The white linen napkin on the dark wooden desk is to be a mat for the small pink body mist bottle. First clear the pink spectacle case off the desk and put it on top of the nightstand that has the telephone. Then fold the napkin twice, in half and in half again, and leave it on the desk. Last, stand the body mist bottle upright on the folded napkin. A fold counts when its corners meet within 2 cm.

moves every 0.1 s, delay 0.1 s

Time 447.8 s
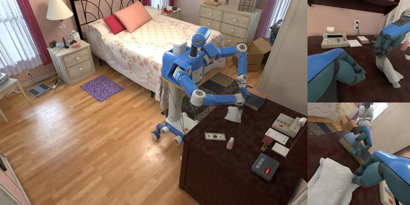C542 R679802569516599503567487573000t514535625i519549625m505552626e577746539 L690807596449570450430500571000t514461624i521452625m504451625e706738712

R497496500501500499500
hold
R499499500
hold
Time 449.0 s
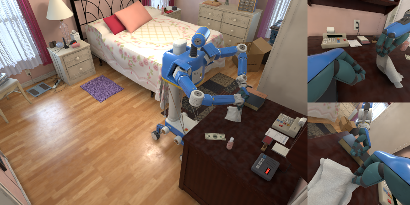C542 R678801569517598504567485573000t513535625i519549625m505552626e575746538 L690807596449570450430500571000t514461624i521452625m504451625e706738712

L502507490493507496500
L504509486490509495500
L504512484489510494500
L504512484488511493500
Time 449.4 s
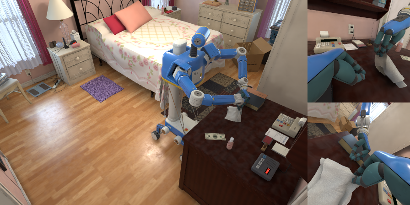C542 R678801569517598504567485573000t513535625i519549625m505552626e575746538 L691810591447567448438512578000t514461624i521452625m504451625e707746711

L503511485488511494500
L503511486489510494500
L502508489492507496500
L501505493494504497500
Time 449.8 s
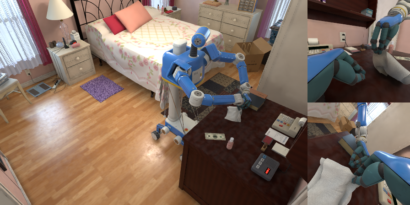C542 R678801569517598504567485573000t513535625i519549625m505552626e575746538 L692815586445564446451527583000t514461624i521452625m504451625e705761708

L500501497497502498500
hold
hold
hold
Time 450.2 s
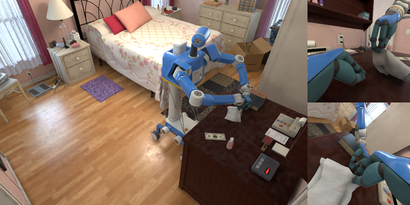C542 R678801569517598504567485573000t513535625i519549625m505552626e575746538 L693816584445563445455533583000t514461624i521452625m504451625e705765706

L493500496
L487501491
L478502486
L474503482
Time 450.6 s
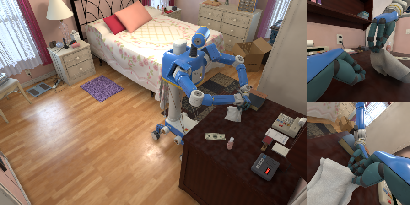C542 R678801569517598504567485573000t513535625i519549625m505552626e575746538 L690817581445563445455533583000t514461624i521452625m504451625e704766705

L474504481
L477503482
L481502483
L484501483
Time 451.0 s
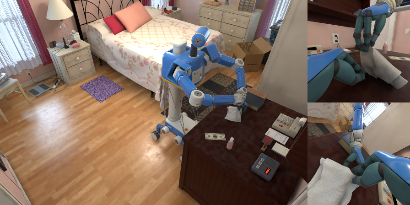C542 R678801569517598504567485573000t513535625i519549625m505552626e575746538 L681819575445563445455533583000t514461624i521452625m504451625e703771699

L489501485
L494500487
L497500492t501494498i500502499m501502499
Lt502488496i499506497m501504498
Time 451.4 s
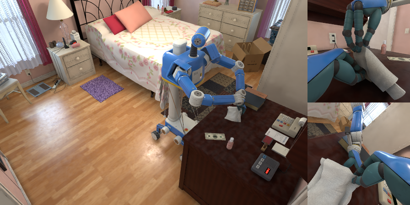C542 R678801569517598504567485573000t514535625i519549625m505552626e575746538 L676820568445563445455533583000t514461624i521452625m504451625e703774693

Lt502484495i499509496m501505498
L499498501
Lm500504498
hold
Lt503486495
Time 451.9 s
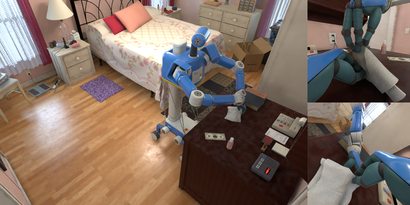C542 R678801569517598504567485573000t513535625i519549625m505552626e575746538 L676820567445563445455533583000t514459624i523453625m505452625e703774692

Lt503486495i497509496
L499498500
L497499497498500502500
L496499495497500503500
L496500494497500503500
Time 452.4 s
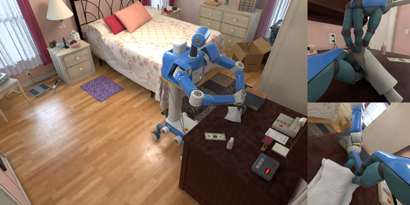C542 R678801569517598504567485573000t513535625i519549625m505552626e575746538 L676820566443561444454533582000t514458624i521452625m504452625e702775692

L498499492497500503500
L500500488
L504499484
L506498482
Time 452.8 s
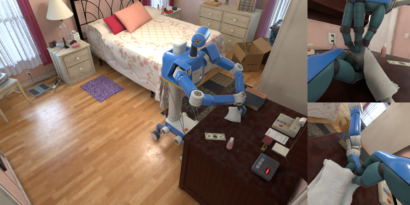C542 R678801569517598504567485573000t513535625i519549625m505552626e575746538 L676820562441557442453534581000t514458624i521452625m504452625e700779689

L507499483
L507499483500500499500
L508498484
L506498485501500499500
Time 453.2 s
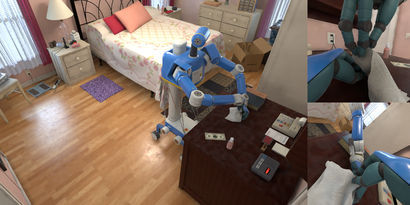C542 R678801569517598504567485573000t513535625i519549625m505552626e575746538 L679820555442557442454535582000t514458624i521452625m504452625e700778682

L505499489
L502497493
hold
hold
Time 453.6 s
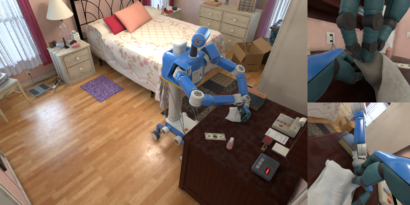C542 R678801569517598504567485573000t513535625i519549625m505552626e575746538 L681820551442558443454534582000t514458624i521452625m504452625e700776676

hold
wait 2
R498498501 L504498505501501499500
L510498511502502498500
R497497501 L515496517503503497500
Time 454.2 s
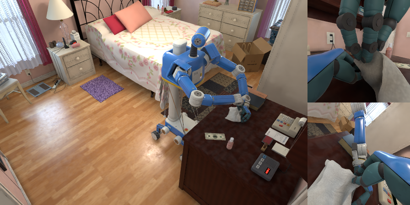C542 R678801569517598504567485573000t513535625i519549625m505552626e575746538 L681820551442558443454534582000t514458624i521452625m504452625e700775676

R497497502 L515496521503504496500
R496496502 L508496525503503496500
R496496502 L499497528503502496500
R496496501 L488498526
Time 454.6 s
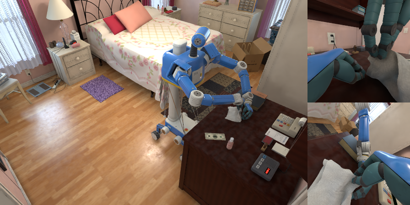C542 R677800569517598504567485573000t513535625i519549625m505552626e574746538 L687820559443564449460533585000t514458624i521452625m504452625e704767681

R497497501 L482499523502500499500i499508496m500503498
R498498501 L481499516t502494498i499503498m500500499
R498498501 L485499509500500500500t501499499i500499500m500499500
L491499503m500499500
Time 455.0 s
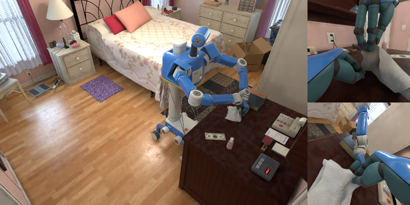C542 R676800569517598504567485573000t513535625i519549625m505552626e573745538 L681820569444566450460531586000t514458623i522451625m504451625e705766690

L496499501
hold
Lm500501500
hold
R499499501 L501498505
L504497513500500499500i500502499
